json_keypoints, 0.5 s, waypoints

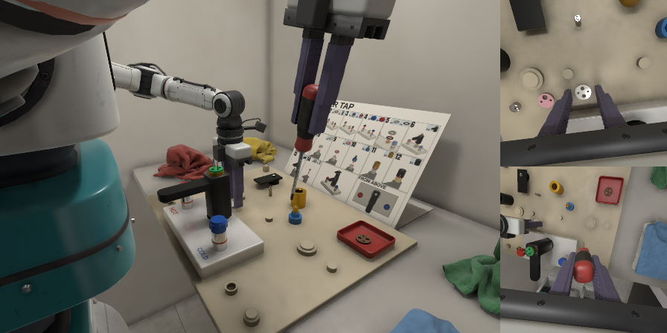R 395 -112 303, 0 21 -98, 0 -98 -21, 29. L 412 178 34, 0 0 -100, 0 -100 0, 44. Base. Camera 117 -397 382, 49 79 -36, 85 -53 -2
{"right": {"points": [395.6, -137.0, 419.8, 395.2, -87.8, 307.7, 395.3, -135.3, 297.4]}, "left": {"points": [412.4, 178.0, 154.4, 412.2, 146.0, 34.4, 412.2, 209.9, 34.4]}, "base": [0.0, 0.0, 0.000]}

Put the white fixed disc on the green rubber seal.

{"right": {"points": [395.5, -137.0, 420.1, 395.2, -101.6, 305.0, 395.2, -121.5, 300.7]}, "left": {"points": [411.9, 179.4, 146.3, 411.7, 147.4, 26.3, 411.7, 211.4, 26.3]}, "base": [-0.2, 0.0, 0.000]}
